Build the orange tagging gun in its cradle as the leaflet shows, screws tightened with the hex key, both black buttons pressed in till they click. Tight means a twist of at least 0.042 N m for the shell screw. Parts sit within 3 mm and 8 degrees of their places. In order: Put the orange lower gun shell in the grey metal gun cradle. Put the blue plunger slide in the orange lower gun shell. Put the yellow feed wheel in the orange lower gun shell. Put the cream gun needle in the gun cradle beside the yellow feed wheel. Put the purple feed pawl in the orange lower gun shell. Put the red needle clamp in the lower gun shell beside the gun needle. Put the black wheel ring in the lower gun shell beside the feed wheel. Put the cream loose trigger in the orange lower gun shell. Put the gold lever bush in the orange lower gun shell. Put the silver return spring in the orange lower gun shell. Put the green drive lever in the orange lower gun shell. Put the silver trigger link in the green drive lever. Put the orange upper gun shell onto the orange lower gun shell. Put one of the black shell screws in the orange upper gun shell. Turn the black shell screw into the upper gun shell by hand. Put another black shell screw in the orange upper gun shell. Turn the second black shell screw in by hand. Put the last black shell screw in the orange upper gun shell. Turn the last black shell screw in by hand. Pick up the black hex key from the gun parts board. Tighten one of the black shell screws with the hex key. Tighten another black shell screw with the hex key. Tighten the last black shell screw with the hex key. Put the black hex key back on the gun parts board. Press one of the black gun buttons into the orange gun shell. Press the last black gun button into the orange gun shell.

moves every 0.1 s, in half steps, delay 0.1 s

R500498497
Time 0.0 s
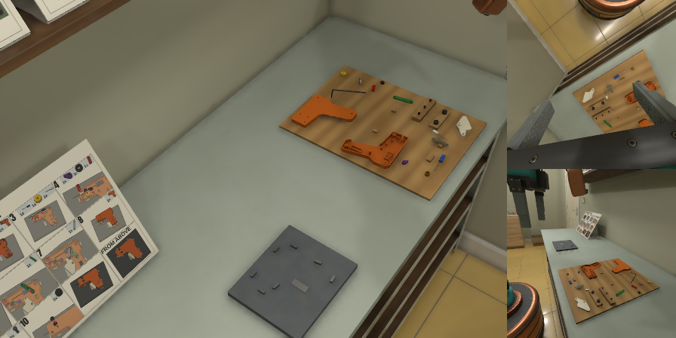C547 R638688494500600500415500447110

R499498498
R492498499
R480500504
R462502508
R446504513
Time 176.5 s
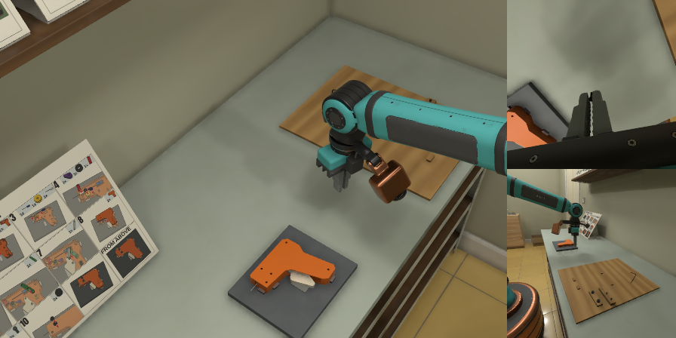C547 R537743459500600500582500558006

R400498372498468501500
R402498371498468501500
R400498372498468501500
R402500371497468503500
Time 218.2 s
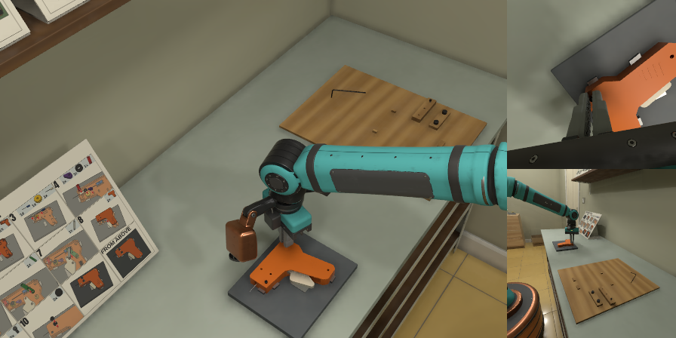C547 R510754435500600500536500407006

R503500500500646500500
R503500500500646500500
R502500499500646500500
R502500499500646500500
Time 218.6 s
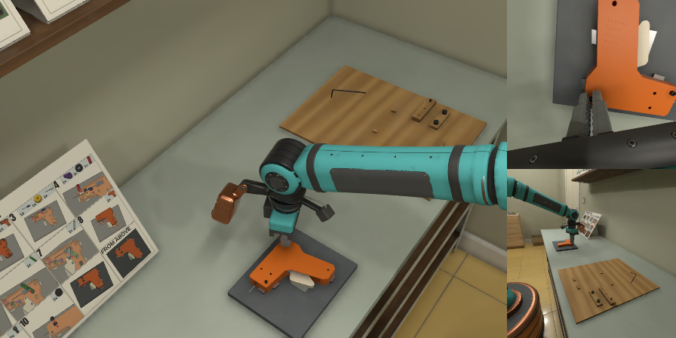C547 R510754435500600500455499411006

R502500499500646500500
R503500500500646500500
R503500500502646499500
R503500500502646499500
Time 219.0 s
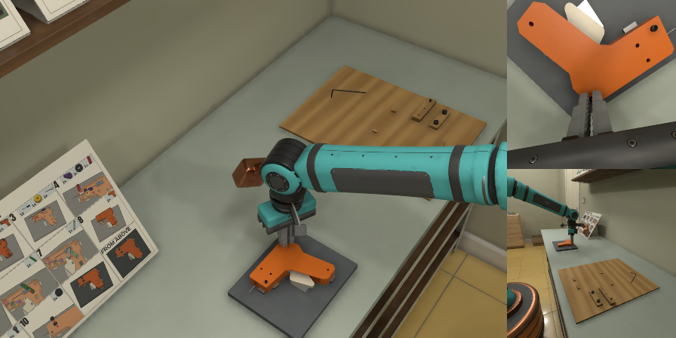C547 R510754435499600500403499474006

R503500500500646500500
R503500500500646500500
R503500500500646500500
R502500499499646498500
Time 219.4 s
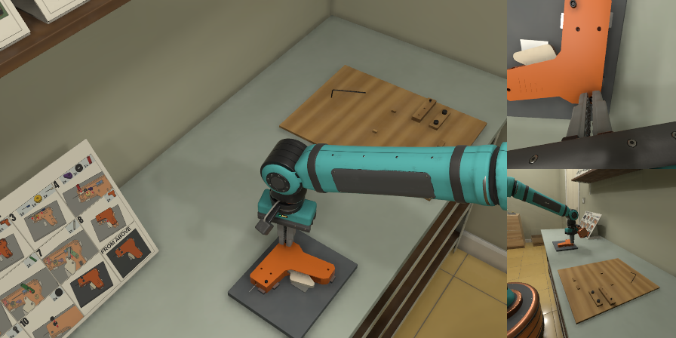C547 R510754435499600500416499554006

R502500499499646498500
R503500497499646498500
R504500499499646498500
R504500499497638500500
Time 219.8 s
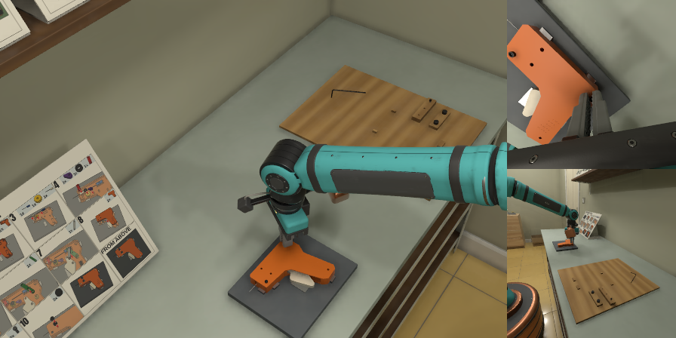C547 R510754435500600501484499599006

R503500500498600501500
hold
R502500499500520500500
hold
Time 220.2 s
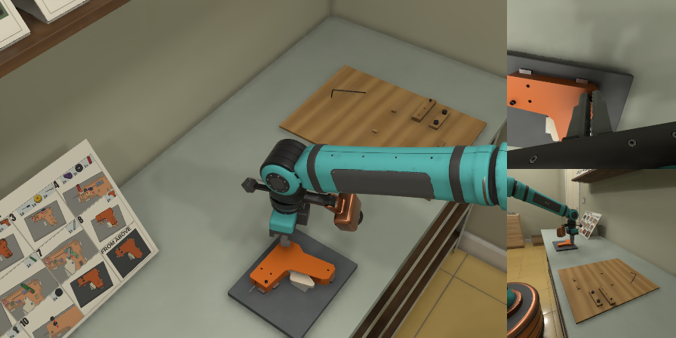C547 R510754435500600500527500596006

hold
hold
R503500500500498500515
R503500500500498500505
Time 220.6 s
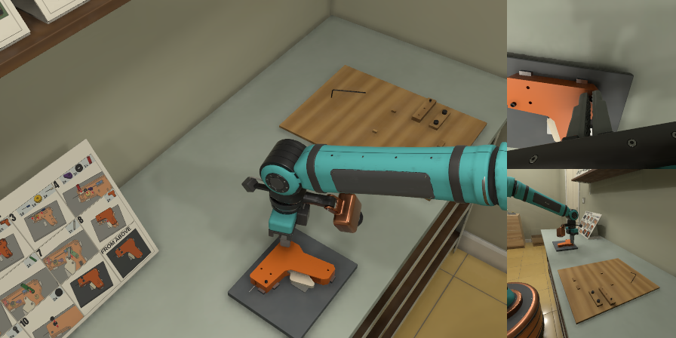C547 R510754435500600500528500596016

hold
hold
R503496497500476500500
R503494497500432500500
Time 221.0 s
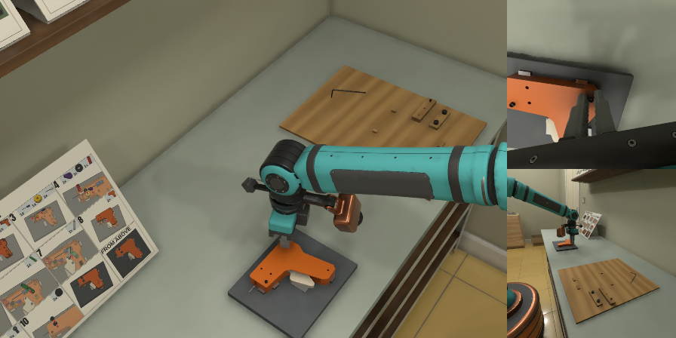C547 R510754435500600500525500597011

R502494499500390500500
R503492500500364500500
R503494500500356500500
R502494499500354500500
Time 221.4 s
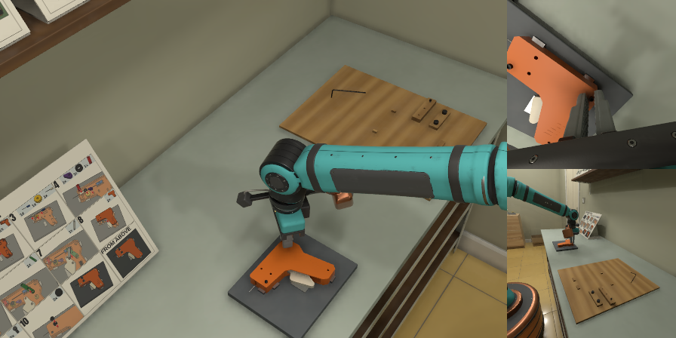C547 R510754435500600500449500586011

R502496499501356502500
R502496499501356502500
R503498500501356502500
R503496500501356502500
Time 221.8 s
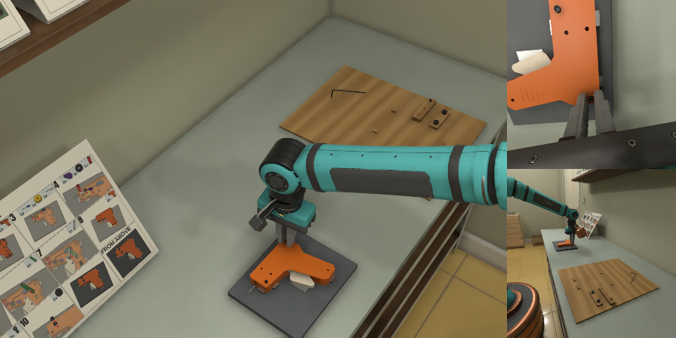C547 R510754435500600500402500520011

R503498500501356502500
R502498499501356502500
R502498499500356500500
R502498499500356500500
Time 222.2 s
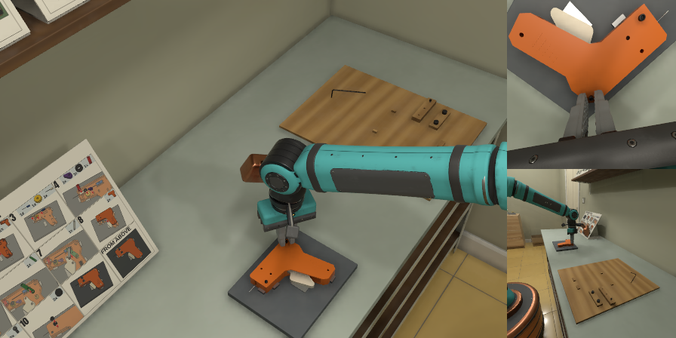C547 R510754435500600500419500442011

R503496500500356500500
R503496500498356501500
R503496500498356501500
R503498500500356500500
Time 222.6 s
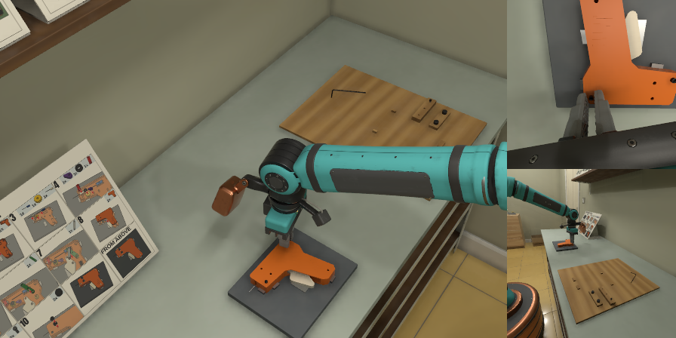C547 R510753435500600500478500402011

R503498500500356500500
R503498500500356500500
R503496500500356500500
R502498499500356500500
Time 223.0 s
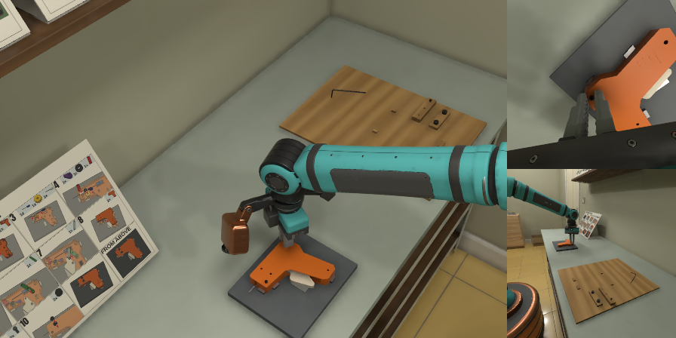C547 R510754435500600501565500424011

R502496499500356500500
R502498499500356500500
R503498500500356500500
R503498500499372498496
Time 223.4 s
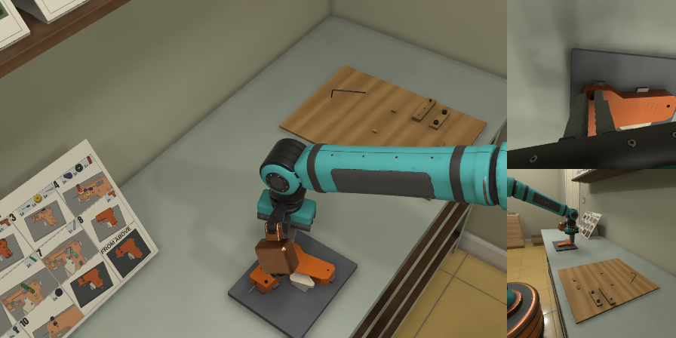C547 R510754435499600500599501487011

R503498500499416498500
R502498499499458498500
hold
R502498499500516500500
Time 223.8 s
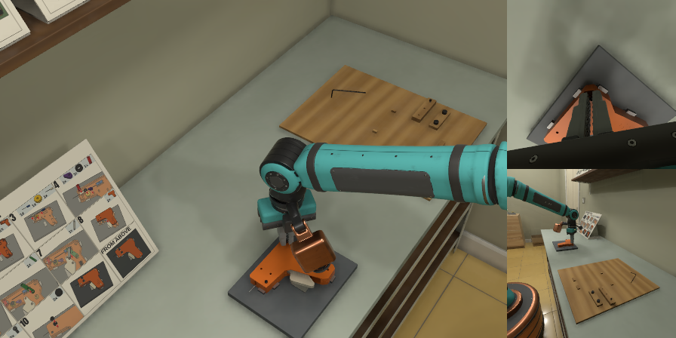C547 R510754435500600500597500525006

R502498499500562500500
R502498499500604500500
R502498499501632502500
R503498500501642502500
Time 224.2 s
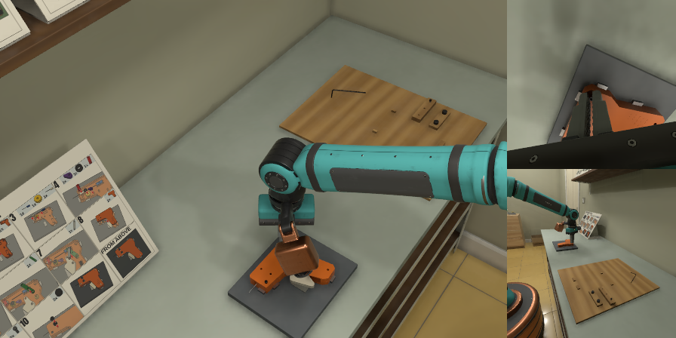C547 R510754435500600500598500479006

R503498500501644502500
R503498500498644501500
R503498500498644501500
R503498500501644502500
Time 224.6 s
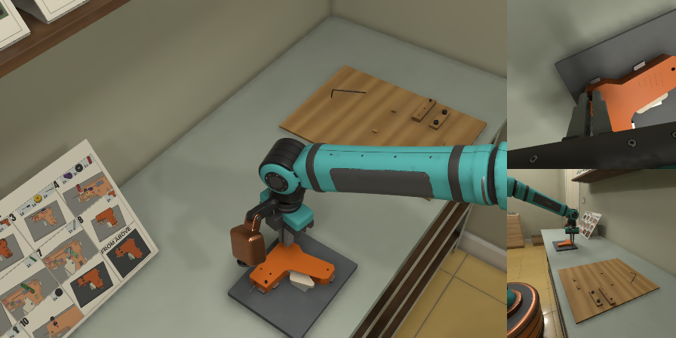C547 R510754435500600499550499414006

R502498499501644502500
R502498499501644502500
R502498499500644500500
R502498499500644500500
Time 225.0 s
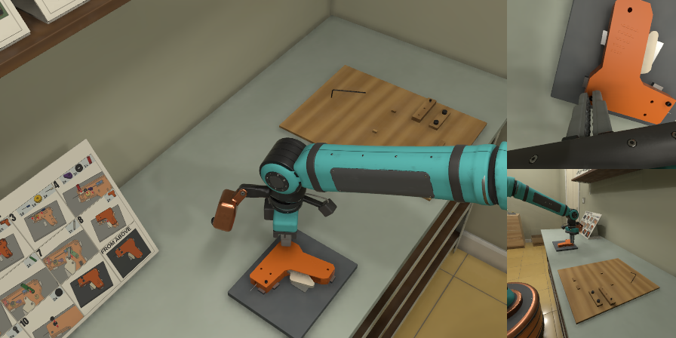C547 R510754435500600500470500405006

R503498500500644500500
R503498500500644500500
R503498500500644500500
R502498499502644499500
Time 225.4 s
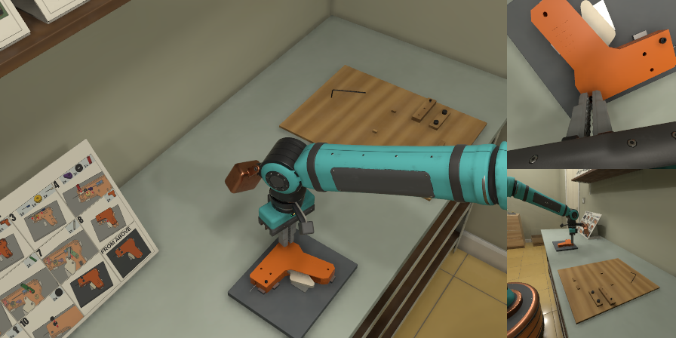C547 R510754435499600499409499458006

R502498499502644499500
R502498499502644499500
R502498499500644500500
R503498500500644500500
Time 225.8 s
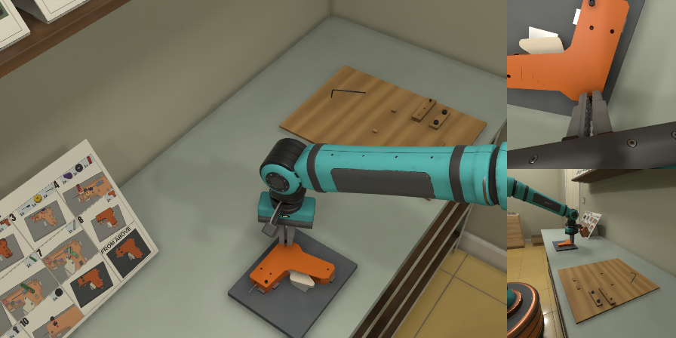C547 R510754435499600500408499538006

R504498499497644500500
R504498499497644500500
R503498497497644500500
R502498499499644498500
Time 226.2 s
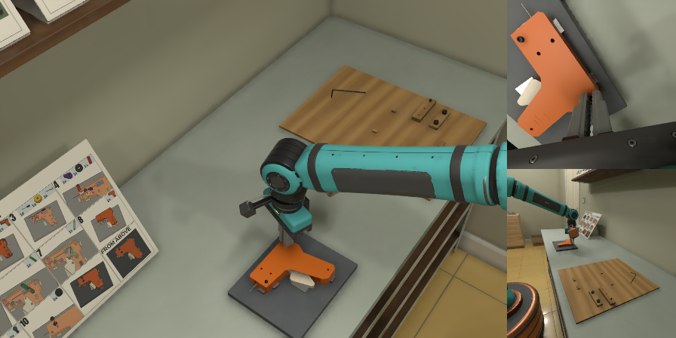C547 R510754435499600500476500597006

R502498499499634498500
R503498500500594500500
R503498500500550500500
hold
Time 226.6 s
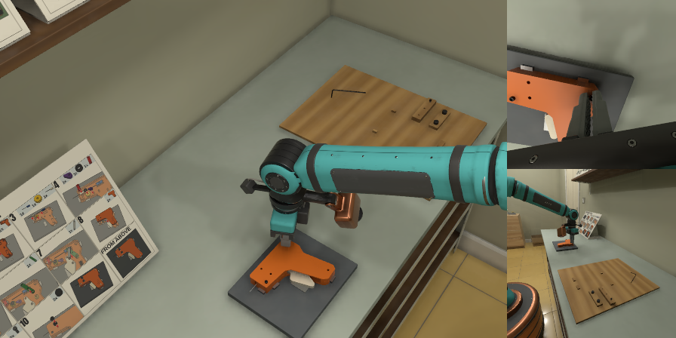C547 R510754435500600500526500596006

hold
hold
R502498499500500500514
R502498499500500500505
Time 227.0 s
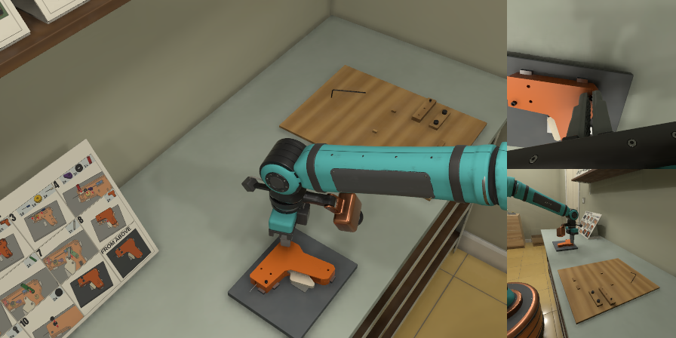C547 R510754435500600500528500596009

hold
R503498500500470500500
R503496500500426500500
R503496500500384500500
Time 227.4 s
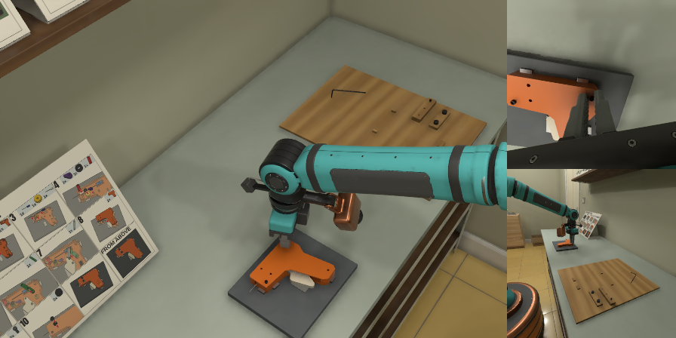C547 R510754435500600500514500599011

R502496499501364502500
R502498499501356502500
R502498499501356502500
R503498500500354500500
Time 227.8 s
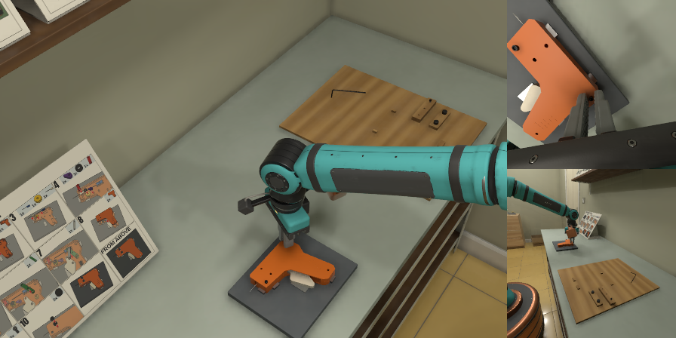C547 R510754435500600500431500572011

R503498500500356500500
R503496500500356500500
R502496499501356502500
R502496499501356502500
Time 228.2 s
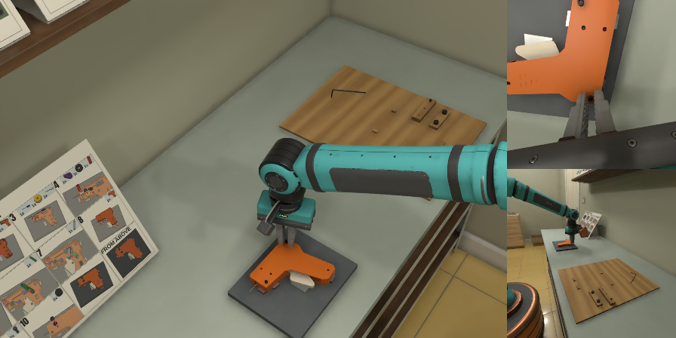C547 R510754435500600500400500508011

R503498500501356502500
R503498500501356502500
R503498500500356500500
R504496499500356500500
